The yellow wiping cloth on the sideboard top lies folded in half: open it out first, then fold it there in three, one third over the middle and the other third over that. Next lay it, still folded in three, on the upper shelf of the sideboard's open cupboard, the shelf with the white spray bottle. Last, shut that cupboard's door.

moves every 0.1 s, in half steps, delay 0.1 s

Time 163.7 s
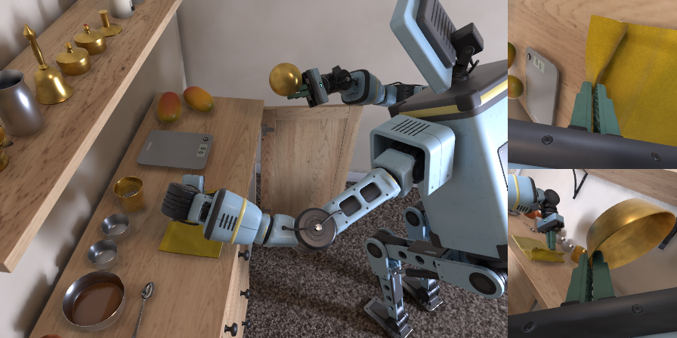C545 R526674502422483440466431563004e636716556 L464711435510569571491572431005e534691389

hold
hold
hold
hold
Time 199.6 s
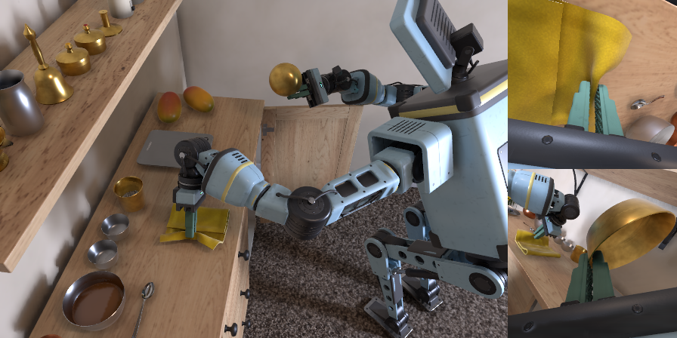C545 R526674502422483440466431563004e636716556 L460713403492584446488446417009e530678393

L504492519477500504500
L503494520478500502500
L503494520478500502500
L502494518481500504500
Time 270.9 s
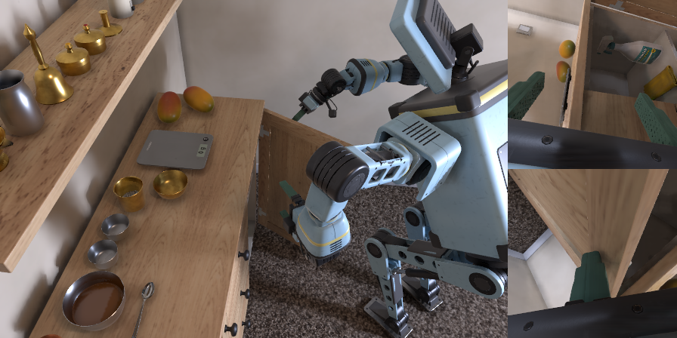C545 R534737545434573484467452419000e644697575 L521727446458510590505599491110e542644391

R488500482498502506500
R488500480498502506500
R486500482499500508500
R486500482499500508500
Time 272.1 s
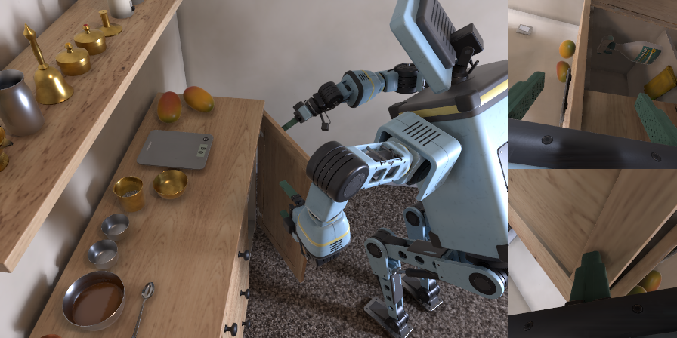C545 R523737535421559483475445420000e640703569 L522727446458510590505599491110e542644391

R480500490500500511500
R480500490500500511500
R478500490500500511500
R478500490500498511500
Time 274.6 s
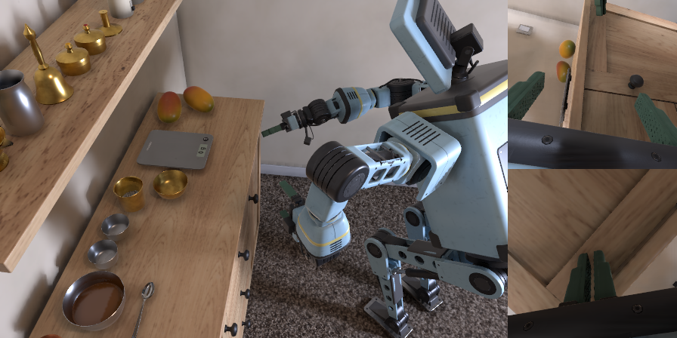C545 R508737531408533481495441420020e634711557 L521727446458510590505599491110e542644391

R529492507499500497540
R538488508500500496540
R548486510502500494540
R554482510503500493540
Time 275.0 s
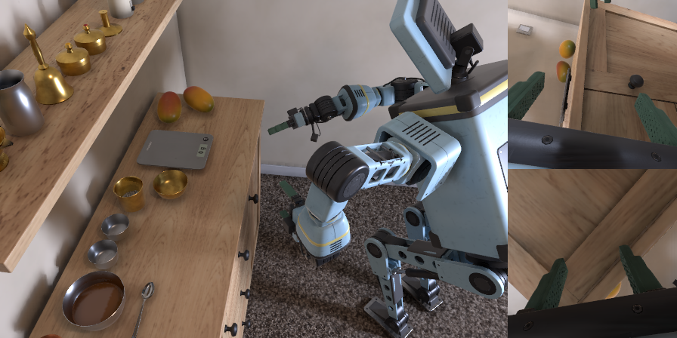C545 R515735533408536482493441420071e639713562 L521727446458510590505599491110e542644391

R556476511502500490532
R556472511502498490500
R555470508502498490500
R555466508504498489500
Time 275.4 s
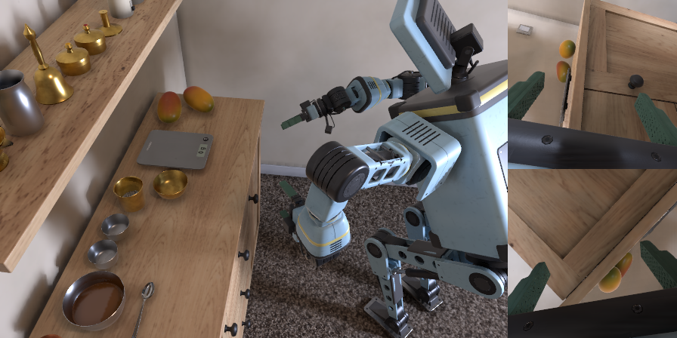C545 R529729535411543482489443418110e649711574 L521727446458510590505599491110e542644391

R548462508505498487500
R545460506505498487500
R545458506505498487500
R545458506505498487500
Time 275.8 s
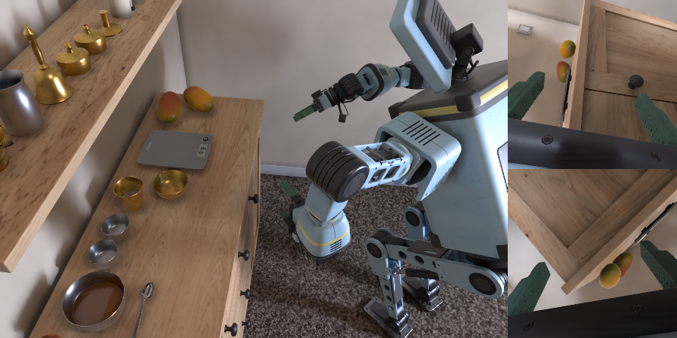C545 R538721536415550483486447416110e652705580 L521727446458510590505599491110e542644391

R541456505508496486500
R539456504508496486500
R538456502508496486500
R538454502508496486500
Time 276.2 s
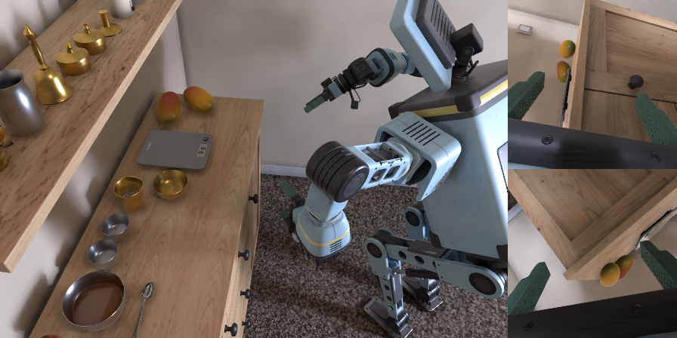C545 R548711538422561484482454413110e656692585 L521727446458510590505599491110e542644391

R538452502508496486500
R537454504506496485500
R531460503505496487500
R523466502504496491500
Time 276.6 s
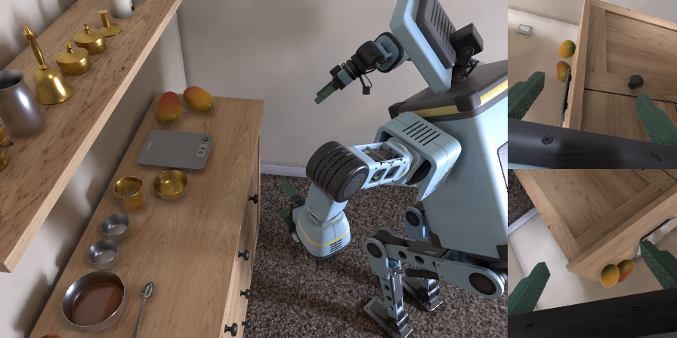C545 R556701538429569485480460410110e658682587 L521727446458510590505599491110e542644391

R516476502505498493500
R510482502504498495500
R504490500
hold
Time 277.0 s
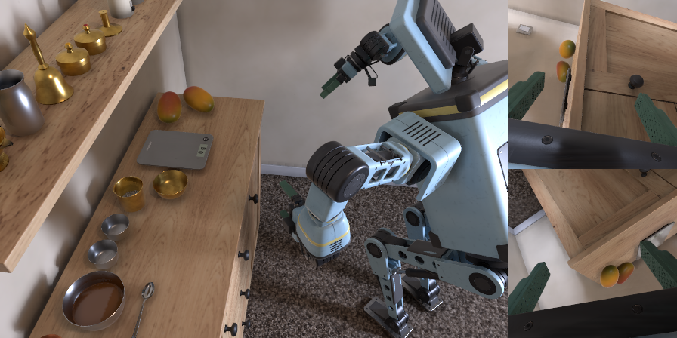C545 R559697539432572486480463409110e658678587 L521727446458510590505599491110e542644391

hold
hold
hold
hold
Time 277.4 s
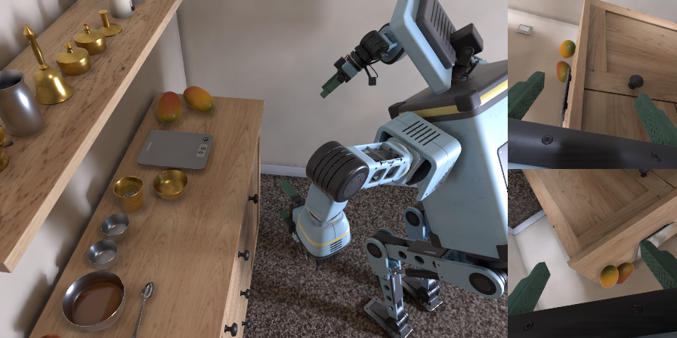C545 R559697538432572486480463409110e658678587 L521727446458510590505599491110e542644391

hold
hold
hold
hold
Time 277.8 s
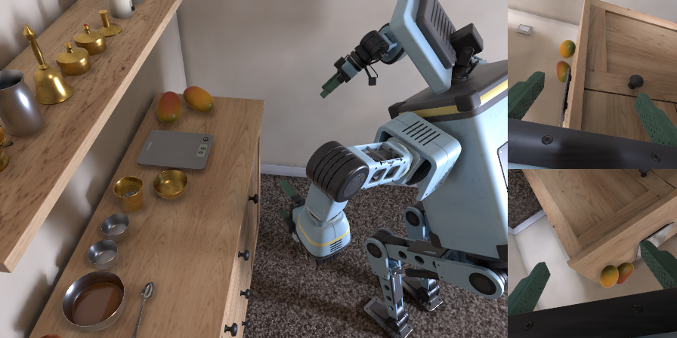C545 R559697538432572486480463409110e658678587 L521727446458510590505599491110e542644391

done
